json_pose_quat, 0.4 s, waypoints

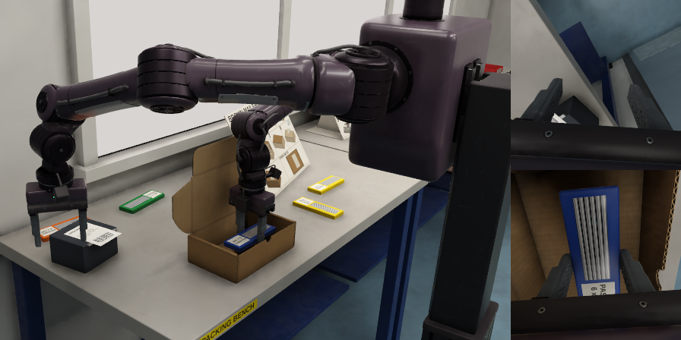R 428 -32 58, -1 -1 -100, -100 8 1, 53. L 613 402 171, 7 -5 -100, 61 79 0, 76. Base. Camera -269 1089 737, 49 -79 -36, -84 -54 4
{"right": {"position": [0.428, -0.032, 0.058], "rotation": [0.005, 0.678, -0.735, -0.001], "gripper": 0.053}, "left": {"position": [0.613, 0.402, 0.171], "rotation": [0.041, 0.324, 0.945, -0.014], "gripper": 0.076}, "base": [0.000, 0.000, 0.000]}

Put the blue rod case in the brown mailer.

{"right": {"position": [0.428, -0.033, 0.018], "rotation": [0.002, 0.678, -0.735, 0.002], "gripper": 0.070}}
